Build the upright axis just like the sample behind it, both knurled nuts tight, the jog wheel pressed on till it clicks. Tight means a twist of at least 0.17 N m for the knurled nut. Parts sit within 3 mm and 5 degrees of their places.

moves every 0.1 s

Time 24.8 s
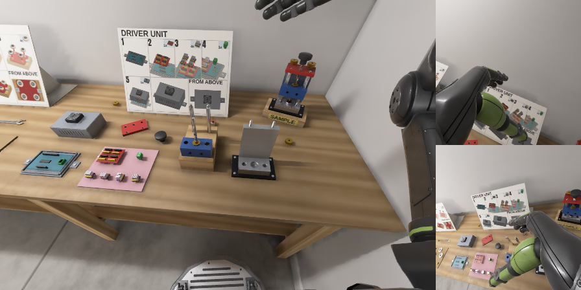C548 R514506314417555505517516597096t515488623i521606624m504606625r487607622l472604602e588539307 L449493322562541567555538426096t515512623i521394624m504394625r487393622l472396602e380538275 E498548

R501499499 L501499499
B500502500
B500508499
B500516497
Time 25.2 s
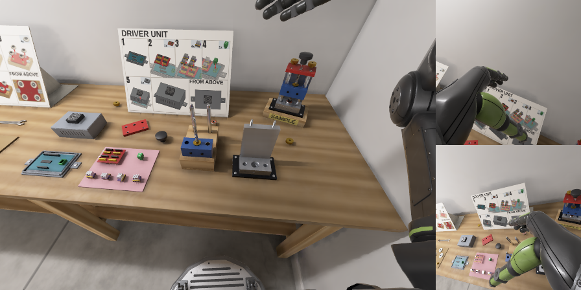C548 R514506314417555505517516597096t515488623i521606624m504606625r487607622l472604602e587539307 L450493322562541567555538426096t515512623i521394624m504394625r487393622l472396602e379538275 E498548

R497499498 B500524496
B499532496
B499539495
B499545493
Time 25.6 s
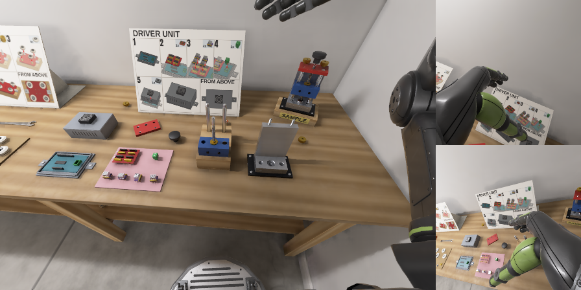C548 R514506314417555505517516597096t515488623i521606624m504606625r487607622l472604602e589539307 L449493322562541567555538426096t515512623i521394624m504394625r487393622l472396602e382538275 E498548

L499499498 B500550492
B500555492
B499560492
B499562491
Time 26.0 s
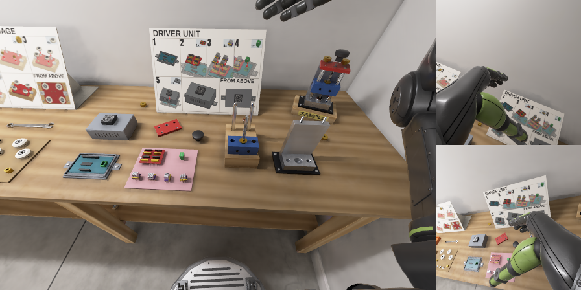C548 R514506314417555505517516597096t515488623i521606624m504606625r487607622l472604602e590539307 L449493322562541567555538426096t515512623i521394624m504394625r487393622l472396602e383538275 E498548

B499564490
B499566490
B499565491
B500564491
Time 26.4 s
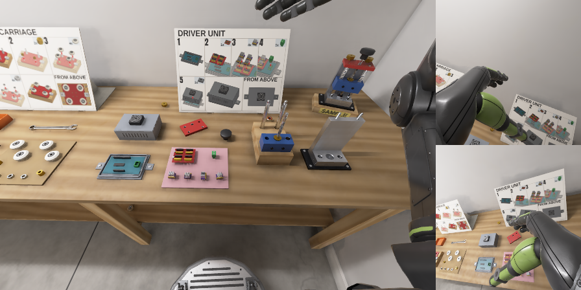C548 R514506314417555505517516597096t515488623i521606624m504606625r487607622l472604602e591539307 L449493322562541567555538426096t515512623i521394624m504394625r487393622l472396602e383538275 E498548

B500561491
B499559491
B499555492
B499550493
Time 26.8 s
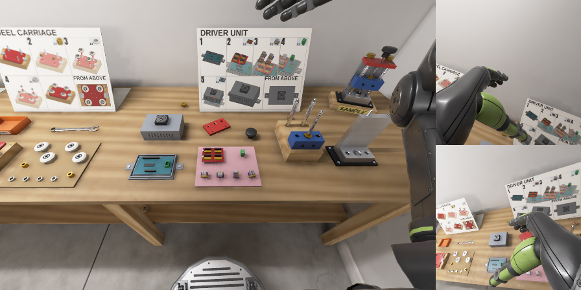C548 R514506314417555505517516597096t515488623i521606624m504606625r487607622l472604602e591539307 L450493322562541567555538426096t515512623i521394624m504394625r487393622l472396602e383538275 E498548

B500544494
B500537494
B500530495
B499523496
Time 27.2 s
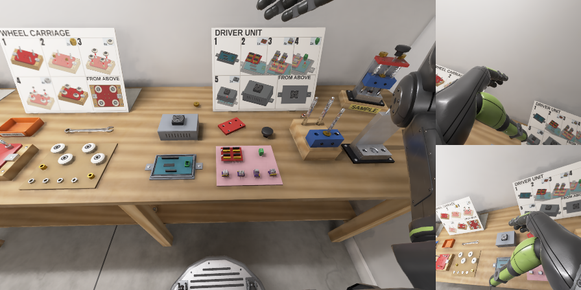C548 R515506314417555505517516597096t515488623i521606624m504606625r487607622l472604602e590539306 L450493322562541567555538426096t515512623i521394624m504394625r487393622l472396602e382537276 E498548

B499515498
hold
hold
hold
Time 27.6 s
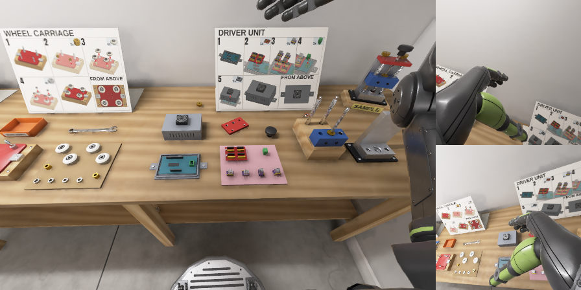C548 R515506314417555505517516597096t515488623i521606624m504606625r487607622l472604602e588539307 L450493322562541567555538426096t515512623i521394624m504394625r487393622l472396602e381537276 E498548

hold
hold
hold
hold
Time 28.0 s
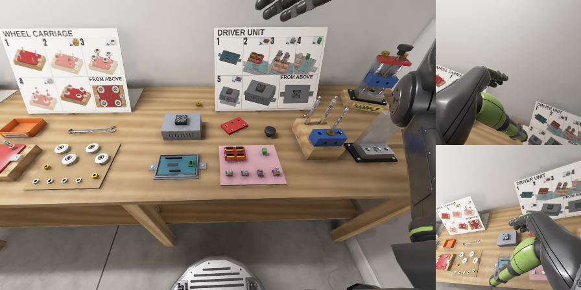C548 R514506314417555505517516597096t515488623i521606624m504606625r487607622l472604602e588539307 L449493322562541567555538426096t515512623i521394624m504394625r487393622l472396602e380538275 E498548

hold
hold
hold
Ri498500500m500487500r500495501
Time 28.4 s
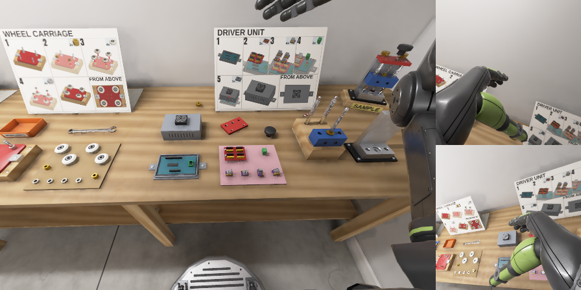C548 R514506314417555505517516597096t515488623i521606624m504606625r487607622l472604602e588539307 L449493322562541567555538426096t515512623i521394624m504394625r487393622l472396602e380538275 E498548

Ri496500500m500461491r500472499l501485506
Ri495500500m501444468r501440477l505454502
Rm502455454r502442452l507437477
Ri498500500m502478461r505468448l506454454
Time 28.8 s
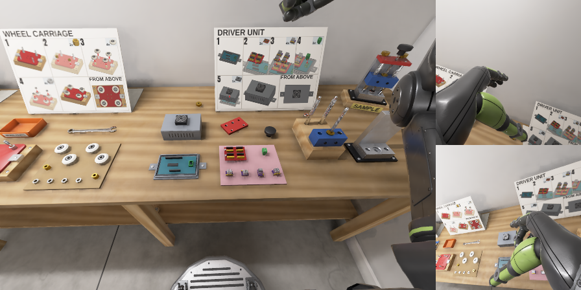C548 R514506314417555505517516597072t515488623i516604624m505546586r490541586l477545593e588539307 L449493322562541567555538426096t515512623i521394624m504394625r487393622l472396602e380538275 E498548

Rm501495480r502494469l504483458
Rr500500490l501499481
Rm500500498r500500498l500502495
R505499506500503499500t500509501i500491501r500500498l501501497e507499497
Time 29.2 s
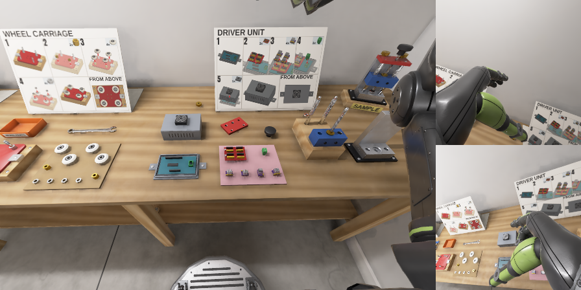C548 R514506314417555505517516597071t515488623i515605624m506544575r490540567l478539562e588539307 L449493322562541567555538426096t515512623i521394624m504394625r487393622l472396602e380538275 E498548

R516499524500510497500t500512501i500489501e524491486
R526498540499516495500t500514501i500486501r500500499e534485478
R531498546499518495500t500512500i500487500e531482476
R531499546500519495500t500513500i500487500e524480477
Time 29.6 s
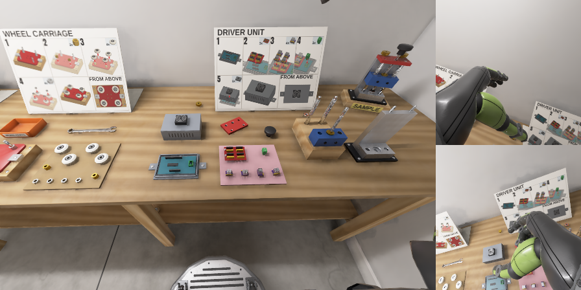C548 R525506331424561522539516591045t515505624i515586625m506544574r490540566l479539560e598533299 L449493322562541567555538426096t515512623i521394624m504394625r487393622l472396602e380538275 E498548

R531498546500519495500t500513500i500488500e516480481
R532498545499519495500i500492500m500500499e508483487
R533499544499520495500t500501500i500498500m500499500e503484491
R535499542498520495500t500499500i500499500m500500501
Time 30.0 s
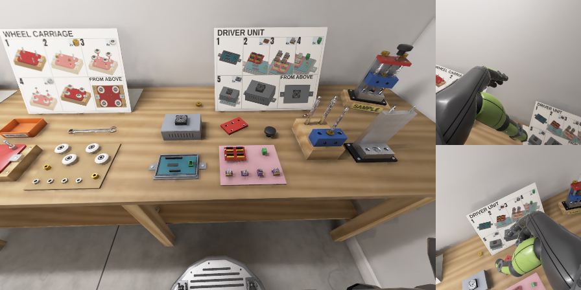C548 R539506351438567540564514576031t515514624i515578625m506543574r490540566l479539559e603526293 L449493322562541567555538426096t515512623i521394624m504394625r487393622l472396602e380538275 E498548

R537498541498519495500t501515498i501483497m500500499r500500499l500500499
R537499540498519495500t500501500i500499500m500501500r500500501l500499500
R538499539498520495500t499499500r500500501l500500501
R538501538497520495500i499509501m500500501l500500501
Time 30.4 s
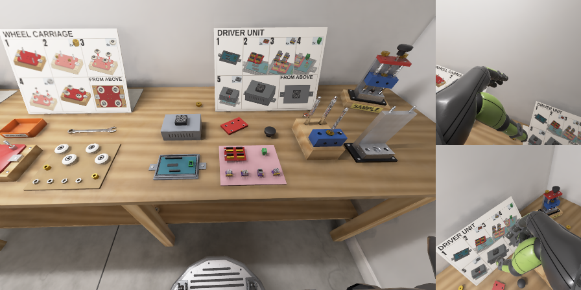C548 R556507369455573552583512555028t515517624i516575625m506544574r490540566l479539560e599522294 L449493322562541567555538426096t515512623i521394624m504394625r487393622l472396602e380538275 E498548

R538507537496521495500t500498500
R535518533496522496500
R529533525495524496500
R521545516495523497500
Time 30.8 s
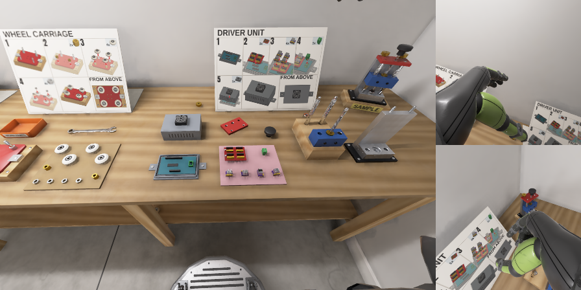C548 R571517382477579557596510524029t515516624i515577625m506544575r490540566l479539560e593521297 L449493322562541567555538426096t515512623i521394624m504394625r487393622l472396602e380538275 E498548

R514550507495521498500e498513507
R510554502495520498500e500511504
R509555500495519498500e498507504
R507555499494518499500e495504505
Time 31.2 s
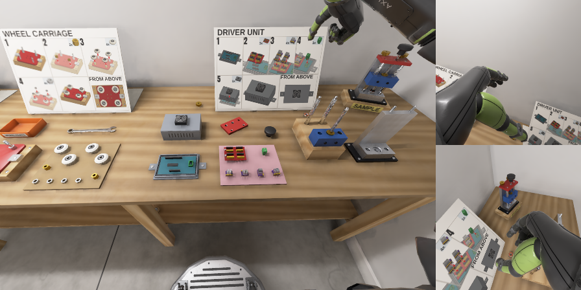C548 R576541384496583555600508495029t515516624i515577625m506544575r490540566l479539560e593526300 L449493322562541567555538426096t515512623i521394624m504394625r487393622l472396602e380537275 E498548

R507555499494518499500e491502506
R508555500495519499500e487506509
R509554501495519499500e484512512
R508553500494518500500e481514514
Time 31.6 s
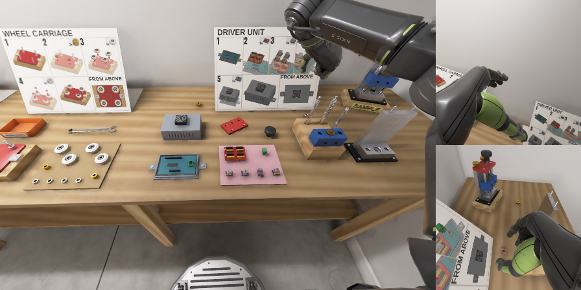C548 R580565384511588547594506467029t515516624i515577625m506544575r490540566l479539560e588529303 L449493322562541567555538426096t515512623i521394624m504394625r487393622l472396602e380538275 E498548

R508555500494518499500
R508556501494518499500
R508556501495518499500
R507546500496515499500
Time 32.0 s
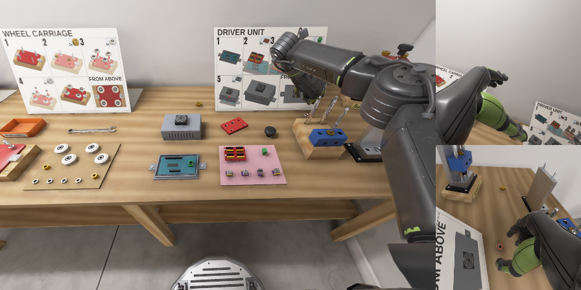C548 R584590384523591535582501443029t515516624i515577625m506544575r490540566l479539560e578540310 L449493322562541567555538426096t515512623i521394624m504394625r487393622l472396602e380537275 E498548

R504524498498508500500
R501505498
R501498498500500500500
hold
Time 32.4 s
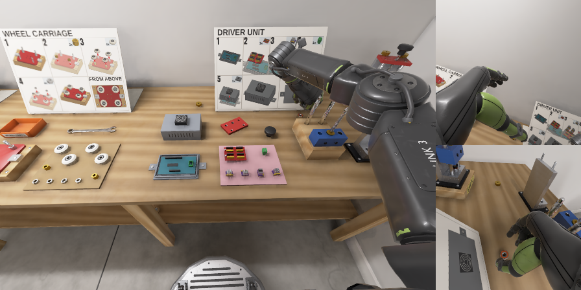C548 R585593384525591533580500440029t515516624i515577625m506544575r490540566l479539560e575545312 L449493322562541567555538426096t515512623i521394624m504394625r487393622l472396602e380537275 E498548

hold
hold
R500499499
R501498501499496501500
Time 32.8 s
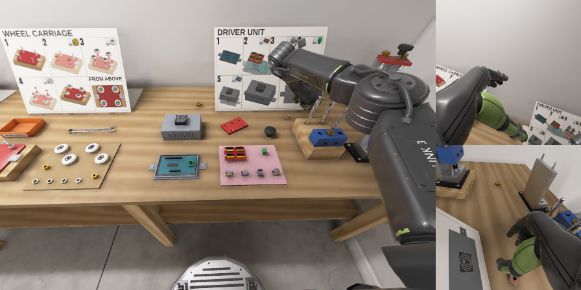C548 R585594384524591533580500440029t515516624i515577625m506544575r490540566l479539560e575545312 L449493322562541567555538426096t515512623i521394624m504394625r487393622l472396602e380537275 E498548

R504497507496486503500
R507496511493477504500
R505496507491474504500
R501497500491474503500
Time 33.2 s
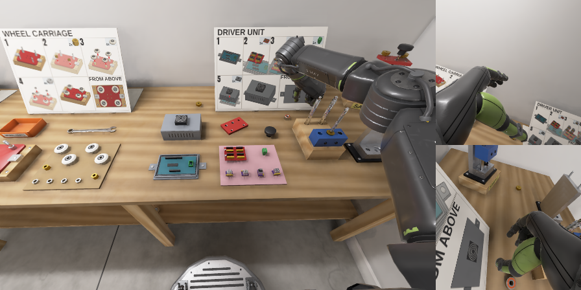C548 R586593387509596528595500469029t515516624i515577625m506544575r490540566l479539560e580542310 L449493322562541567555538426096t515512623i521394624m504394625r487393622l472396602e380537275 E498548

R497498493491474502500
R495498488491474501500
R495498485491473501500
R496498487492478501500
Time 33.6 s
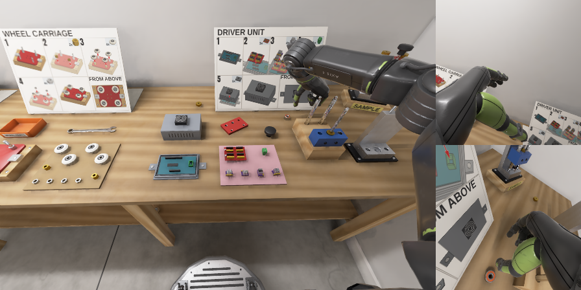C548 R583592382499599516600500508029t515516624i515577625m506544575r490540566l479539560e591539305 L449493322562541567555538426096t515512623i521394624m504394625r487393622l472396602e380537275 E498548

R498499492496488500500
R499499497499497500500
hold
hold
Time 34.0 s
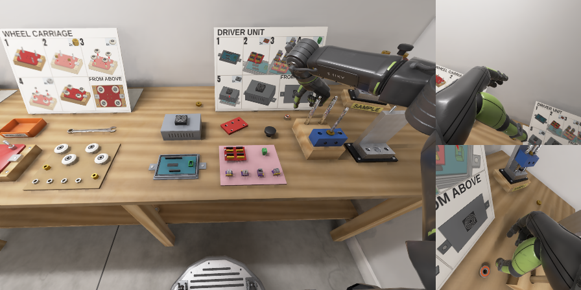C548 R583592381498599514599500514029t515516624i515577625m506544575r490540566l479539560e594538303 L449493322562541567555538426096t515512623i521394624m504394625r487393622l472396602e380537275 E498548

hold
hold
R501498498
hold
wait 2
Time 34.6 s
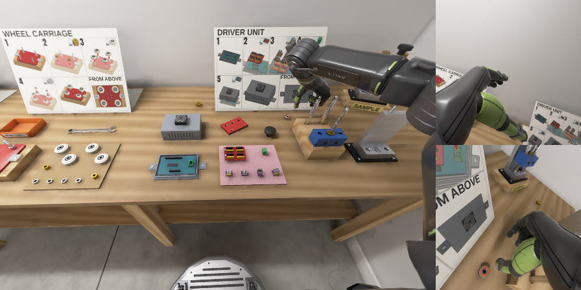C548 R583592381498599514599500514029t515516624i515577625m506544575r490540566l479539560e594538303 L449493322562541567555538426096t515512623i521394624m504394625r487393622l472396602e380537275 E498548

R488499497500493500500
R476499496500485500500
R471498495500482500500
R473499495500484500500
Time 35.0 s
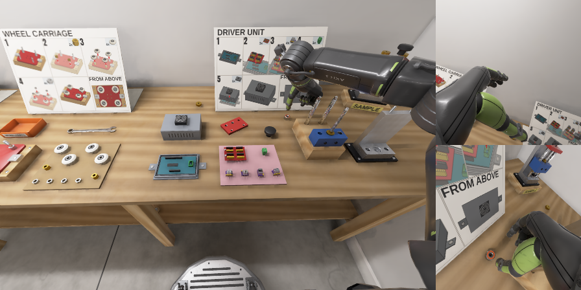C548 R573592379496599513594500534029t515516624i515577625m506544575r490540566l479539560e595537302 L449493322562541567555538426096t515512623i521394624m504394625r487393622l472396602e380537275 E498548

R483499496500490501500
hold
hold
R501500499500500500500
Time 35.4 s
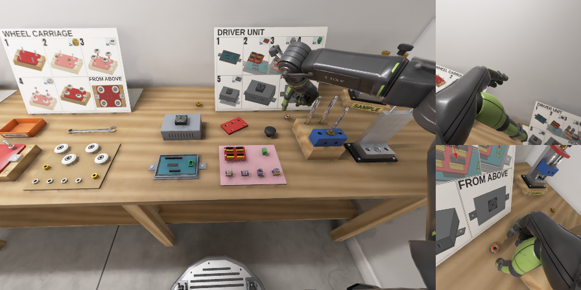C548 R570592379494599513592500539029t515516624i515577625m506544575r490540566l479539560e595537302 L449493322562541567555538426096t515512623i521394624m504394625r487393622l472396602e380537275 E498548

R501502500
R502516502
R504529504t500506500i500496500
R504531504
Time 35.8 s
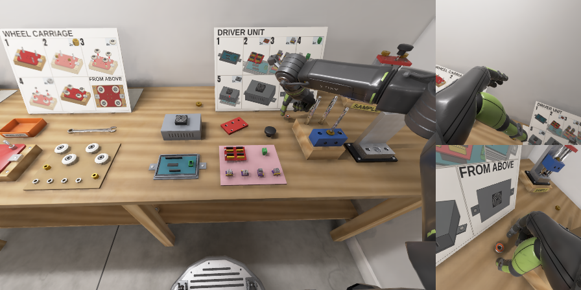C548 R571601380495599512592500539025t515519624i515575625m506544575r490540566l479539560e595540303 L449493322562541567555538426096t515512623i521394624m504394625r487393622l472396602e380537275 E498548

R502522503i500496500
R500515501t500504500i500496500r500500499l500500499
R500510500t501514497i502485497m500500497r500500497l500500498
R500505500t500504499i500495499m500500499r500500499l500500499
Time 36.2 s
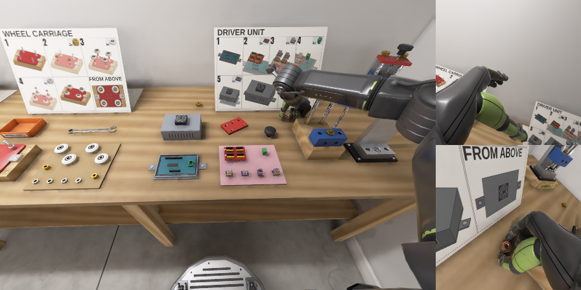C548 R571606381494599513592500539012t515527623i516565624m506543573r490540565l479539559e594544304 L449493322562541567555538426096t515512623i521394624m504394625r487393622l472396602e380537275 E498548

Rt500498501i499503501m500500501r500500501l500500501
Rt500492502
Rt500492502m500500501
Rt500492501i500503500
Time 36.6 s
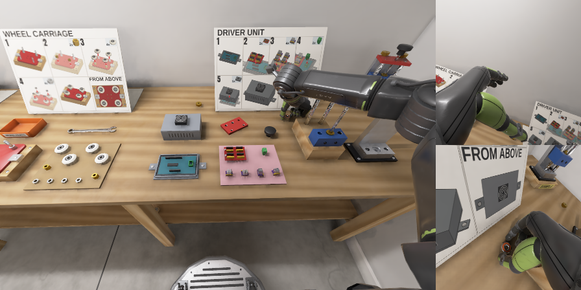C548 R571606382494599513592500539015t515526624i515570625m506543574r490540566l478539560e594544304 L449493322562541567555538426096t515512623i521394624m504394625r487393622l472396602e380538275 E498548

Rt500491501i500503500
R499500498t500491501i500503500
R499496497t500501501i500495500
R499496498t500510500i500489500
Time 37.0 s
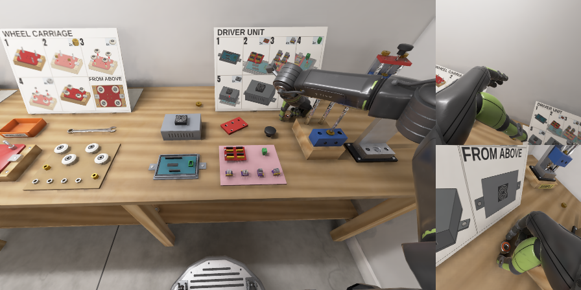C548 R571606381494599512592500539019t515523625i515569625m506543574r490540566l478539560e594544304 L449493322562541567555538426096t515512623i521394624m504394625r487393622l472396602e380538275 E498548

Rt500513500i500489500
Rt500505499i500497499l501500499
Rt501508497i501493497m500500498r500500498l501500498
Rt501514496i502487496m500500497r500500497l501500497
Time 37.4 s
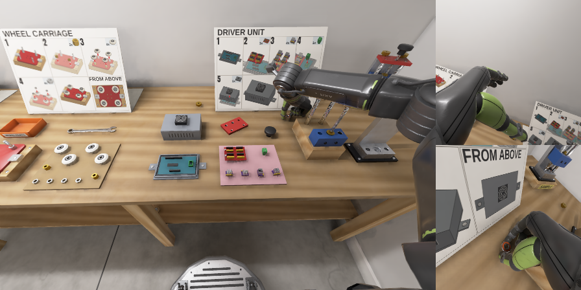C548 R571606381494599513592500539008t515531624i515563625m506544573r490540565l479539559e594544304 L449493322562541567555538426096t515512623i521394624m504394625r487393622l472396602e380537275 E498548

Rt501514496i502487496m500500497r500500497
Rm500500497r500500497l501500497
R500498499m500500497r500500497
R500495499t501511497i501490497m500500497r500500497l500500498
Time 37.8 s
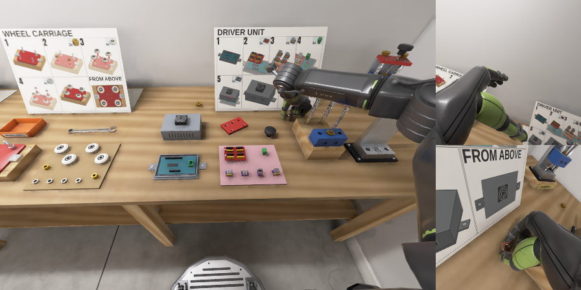C548 R571605381494599513592500539007t515532624i516563625m506544569r491540561l480539555e594544304 L449493322562541567555538426096t515512623i521394624m504394625r487393622l472396602e380537275 E498548

R500491499t501506498i501494498m500500497r500500497l500500498
R501489499t501505499i501495499m500500497l500500498
R501488499m500500497r499501498l500501498
R501483499m500501498
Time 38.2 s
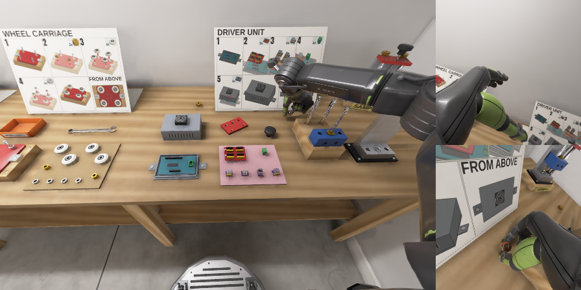C548 R571601381494599513592500539008t515531624i516563625m507544566r490540558l479540553e594542303 L449493322562541567555538426096t515512623i521394624m504394625r487393622l472396602e380537275 E498548

R500477499r499502499
R500473499
R500475499
R500484499
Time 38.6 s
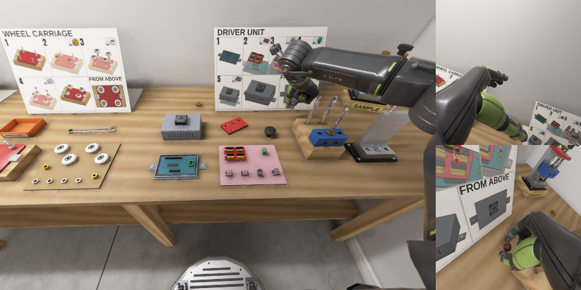C548 R571591381494599513592500539008t515531624i516563625m507545565r490542558l479540553e594538303 L449493322562541567555538426096t515512623i521394624m504394625r487393622l472396602e380537275 E498548

hold
hold
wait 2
E498500
E483499
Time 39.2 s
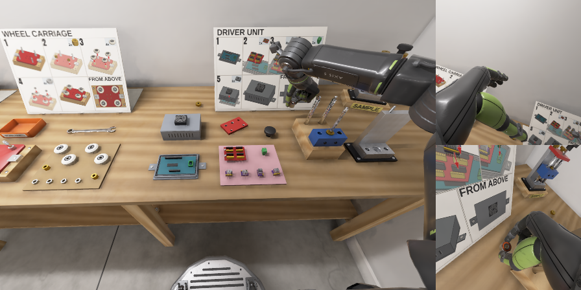C548 R570590382494599513592500539008t515531624i516563625m507545565r490542558l479540553e594537303 L449493322562541567556538426096t515512623i521394624m504394625r487393622l472396602e380537274 E498548

E454497
E420495
E391493
E374492
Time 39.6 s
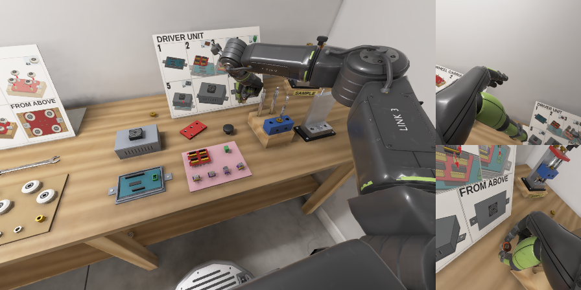C547 R516591396491599510573500568008t515531624i516563625m507545565r490542558l479540553e564537330 L421493299536541584577538449096t515512623i521394624m504394625r487393622l472396602e372538231 E478547

E374492
E390493
E421495
hold
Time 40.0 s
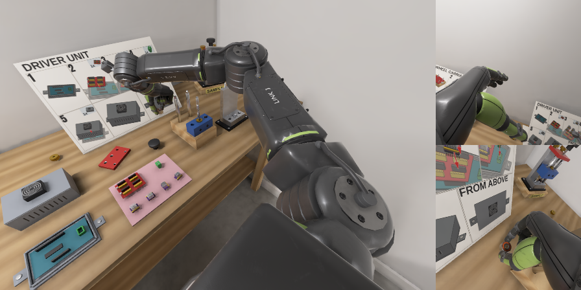C545 R442592386487599505537500593008t515531624i516563625m507545565r490542558l479540553e514538347 L399494258496541591592538488096t515512623i521394624m504394625r487393622l472396602e383538175 E452545

hold
hold
hold
hold
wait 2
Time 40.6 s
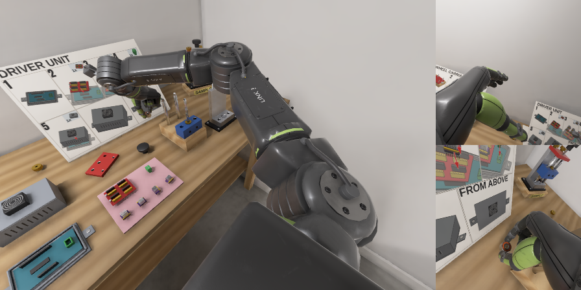C545 R435592383487599504533500594008t515531624i516563625m507545565r490542558l479540553e509538348 L398494254492541591592538491096t515512623i521394624m504394625r487393622l472396602e386539170 E450545

R505476497500501500500
R510453495500503500500
R512441494500504500500t500507498l500501500
R514444494500503500500t501507498i501493498
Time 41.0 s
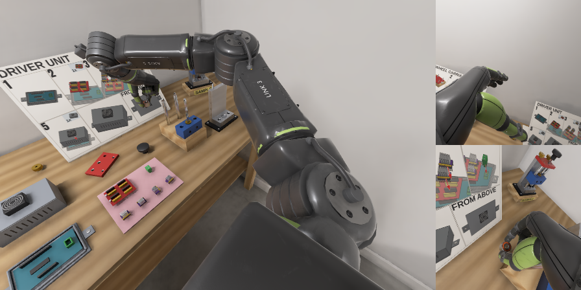C545 R438576382487599505536500593008t515531624i516563625m507545565r490542558l478540553e512531347 L398494254492541591592538491096t515512623i521394624m504394625r487393622l472396602e386539170 E450545

R518447495500503500500t501509498i501492498m500500499r500501499l500501499
R525452497500504500500t501508498m500500498
R536462500500504500500t501509497i501491497r500501498e527478497
R547472503500504500500t501508498i501492498e539480498
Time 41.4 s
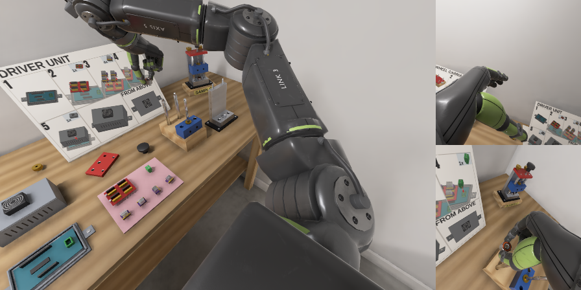C545 R449556381487599506541500591008t515532624i516563625m507545563r490543557l478541552e520522345 L398494254492541591592538491096t515512623i521394624m504394625r487393622l472396602e386539171 E450545

R554485505500504500500t500506498i500493498e546485498
R556494506500504500500t501508498i501492498e548496500
R557498507500504500500t501509498i501491498
R556499507499503499500t501511497i501489497
